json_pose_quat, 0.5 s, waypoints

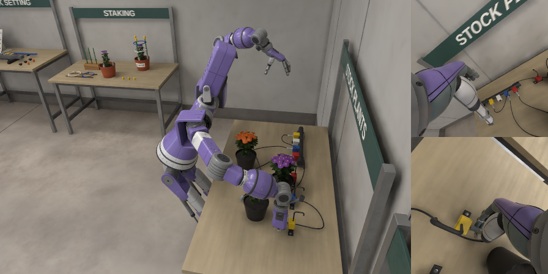R 505 -421 51, 7 61 -79, -12 -78 -62, 7, tips 14 36 124, 22 57 125, 7 59 125, -10 43 56. L 430 223 526, 0 0 -100, -100 0 0, 96, tips 15 12 123, 21 -106 124, 4 -106 125, -13 -107 122. Base. Camera 431 -1521 1231, -20 82 -54, 98 21 -5
{"right": {"position": [0.505, -0.421, 0.051], "rotation": [0.325, -0.943, 0.068, -0.013], "gripper": 0.007, "thumb": [0.014, 0.036, 0.124], "index": [0.022, 0.057, 0.125], "middle": [0.007, 0.059, 0.125], "ring": [-0.010, 0.043, 0.056]}, "left": {"position": [0.430, 0.223, 0.526], "rotation": [0.000, -0.707, 0.707, 0.000], "gripper": 0.096, "thumb": [0.015, 0.012, 0.123], "index": [0.021, -0.106, 0.124], "middle": [0.004, -0.106, 0.125], "ring": [-0.013, -0.107, 0.122]}, "base": [0.000, 0.000, 0.000]}

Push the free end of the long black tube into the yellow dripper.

{"right": {"position": [0.516, -0.419, 0.052], "rotation": [0.326, -0.943, 0.066, -0.017], "gripper": 0.000, "thumb": [0.020, 0.071, 0.105], "index": [0.020, 0.037, 0.117], "middle": [0.005, 0.039, 0.115], "ring": [-0.010, 0.044, 0.055]}, "left": {"position": [0.431, 0.222, 0.526]}}
